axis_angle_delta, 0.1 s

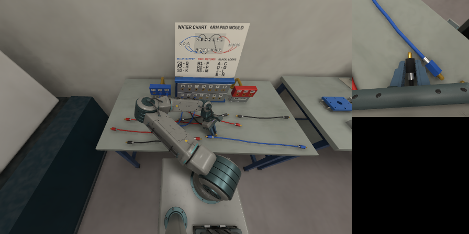R 370 -111 817, -36 -40 -84, -75 66 0, 19. Base. Head 0 55. Camera -4 150 1538, 57 0 -82, 0 -100 0

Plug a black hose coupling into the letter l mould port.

position: 0.1 -0.3 1.0; rotation: -0.01 0.00 1.00 1.5; gripper: 0.0
base: 0.0 0.0 0.0
head: 0.0 -0.1
